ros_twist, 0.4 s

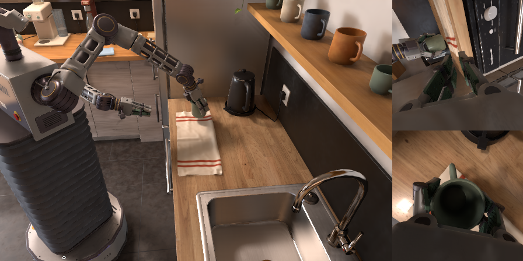R 648 -484 85, 37 -14 -92, -34 -94 1, 80. L 472 -259 52, 67 -67 -30, -22 21 -95, 17. Camera -359 -1255 898, 62 49 -61, 63 -78 1

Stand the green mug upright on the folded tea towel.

right_twist: {linear: {x: -0.157, y: -0.082, z: -0.006}, angular: {x: 0.01, y: 0.02, z: -0.21}}
right_gripper: {position: 0.063}
left_twist: {linear: {x: -0.001, y: 0.001, z: 0.000}, angular: {x: 0.00, y: 0.00, z: 0.00}}
left_gripper: {position: 0.017}
